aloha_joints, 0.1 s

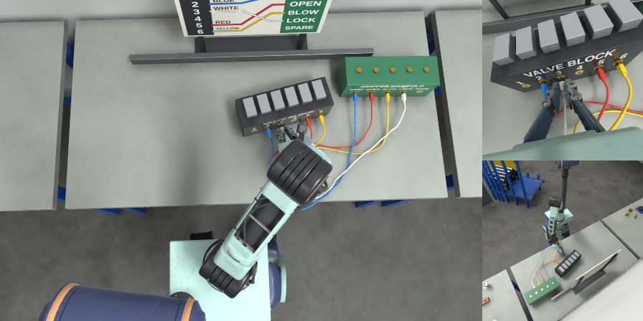R joints 38 33 -7 137 -69 -39 -164, 434 -183 68, 63 14 -77, 23 -97 1, 13. Torso joints 424. Base. Camera 77 -34 1352, 20 -1 -98, -3 -100 0
[0.660, 0.584, -0.117, 2.389, -1.199, -0.674, -2.865, 0.10, 0.424, 0.000, 0.000, 0.000]

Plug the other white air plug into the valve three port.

[0.642, 0.591, -0.105, 2.371, -1.171, -0.672, -2.863, 0.00, 0.424, 0.000, 0.000, 0.000]
